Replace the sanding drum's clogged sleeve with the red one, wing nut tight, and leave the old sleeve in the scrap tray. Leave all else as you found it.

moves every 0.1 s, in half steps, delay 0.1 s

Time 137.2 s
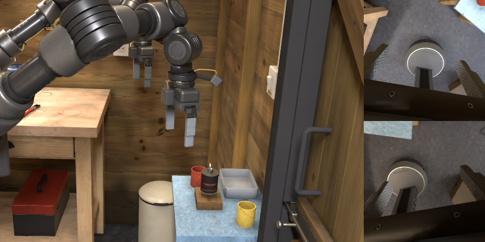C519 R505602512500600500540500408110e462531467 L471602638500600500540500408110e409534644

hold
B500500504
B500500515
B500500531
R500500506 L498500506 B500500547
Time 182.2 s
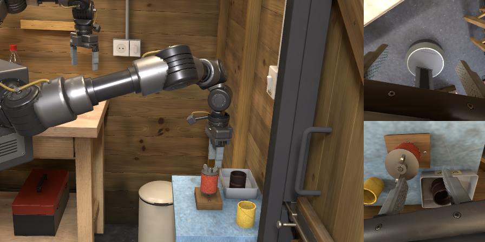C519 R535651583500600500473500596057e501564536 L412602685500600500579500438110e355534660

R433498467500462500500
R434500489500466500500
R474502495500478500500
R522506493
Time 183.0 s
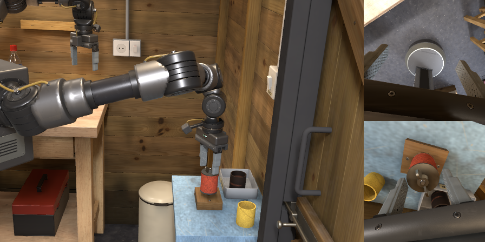C519 R531653576499600500449500586057e503565524 L412602684500600500579500438110e355534660

hold
hold
hold
R502502501500500500460
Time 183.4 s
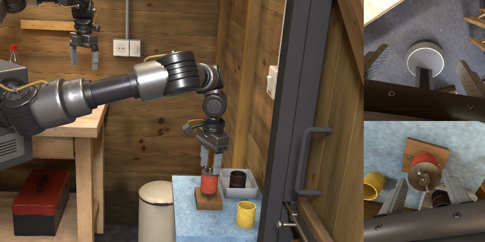C519 R531653575500600500449500586057e503565524 L412602685500600500579500438110e355534660

R500502500500500500460
R500500500500500500460
R499500502500506500460
R499500502500542500463
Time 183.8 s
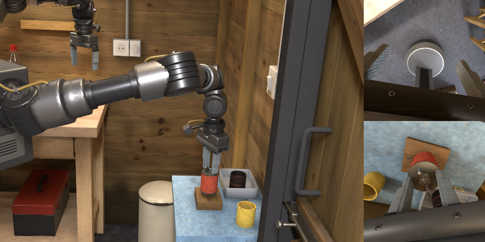C519 R532653575500600500449500586030e503565524 L412602684500600500579500438110e355534660

R500500500500580500500
R500500500500604500500
R500500500500608500500e503510499
R500500500500610500500
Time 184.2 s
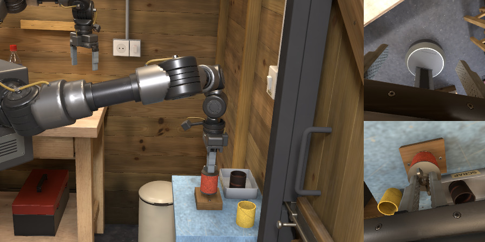C519 R532654576500600500491500600017e504567524 L412602684500600500579500438110e355534660

R500500500500608500500
R500500500500608500500e503510499
R500502500500608500500e499496502
R500502500500598500500
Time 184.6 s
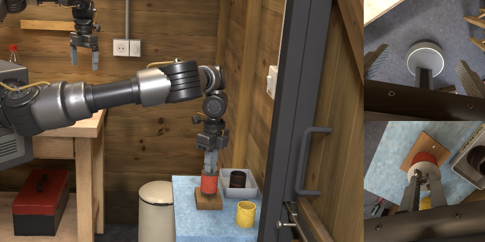C519 R532654576500600500570500571016e504570523 L412602684500600500579500438110e355534660

R499502502500584500500
R500500500500568500500e500500500
R500500500500550500500
R500500500500536500500
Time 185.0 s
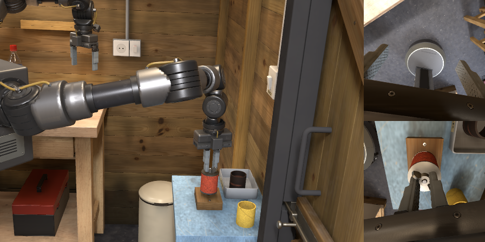C519 R532654576500600500597500525017e504569523 L412602684500600500579500438110e355534660

R500500500500524500500
R500500500500512500500
hold
hold
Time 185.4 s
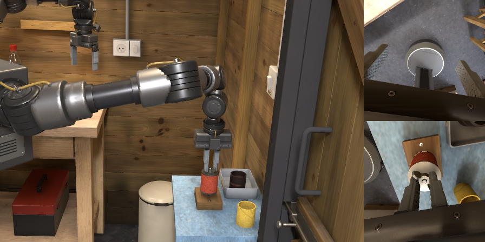C519 R532654576500600500599500511017e504570523 L412602684500600500579500438110e355534660

R500500500500502500534
hold
hold
R500500500500500500500
hold
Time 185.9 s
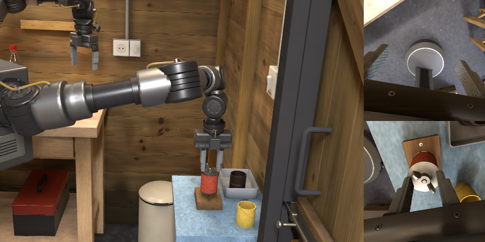C519 R532654576500600500599500510045e504570523 L412602684500600500579500438110e355534660

hold
R498496499500500500505
R498476499e495478502
R499450502500500500514
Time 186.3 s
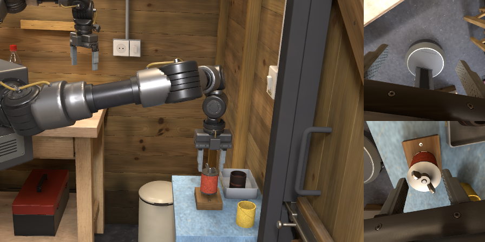C519 R532654576500600500599500510056e504570523 L412602684500600500579500438110e355534660

R499424504e485448505
R497412501500500500511e481440506
R498412499e476434506
R499422497e478442509
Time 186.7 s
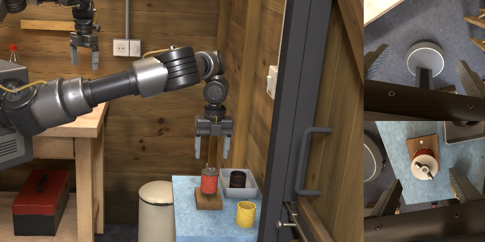C519 R532640576500600500599500510080e502560524 L412602684500600500579500438110e355534660

R498450499
hold
hold
R503502499
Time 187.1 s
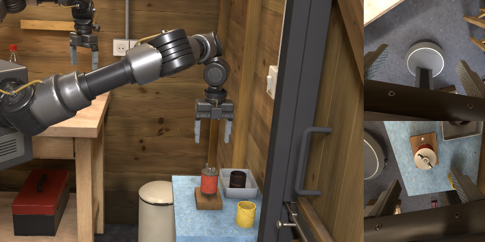C519 R531630576500600500599500511080e498552524 L412602684500600500579500438110e355534660

hold
hold
hold
hold
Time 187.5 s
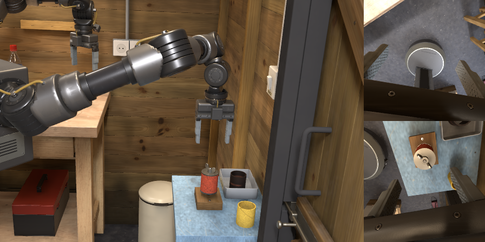C519 R532630576500600500599500511080e499552524 L412602684500600500579500438110e355534660

hold
hold
hold
hold
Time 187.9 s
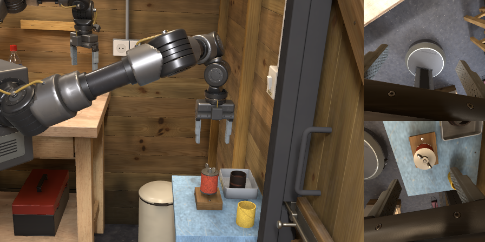C519 R532630576500600500599500511080e499552524 L412602684500600500579500438110e355534660

hold
hold
hold
hold
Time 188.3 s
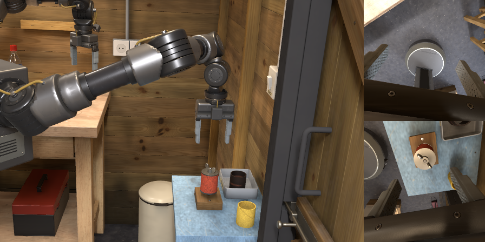C519 R532630576500600500599500511080e499552524 L412602684500600500579500438110e355534660

done
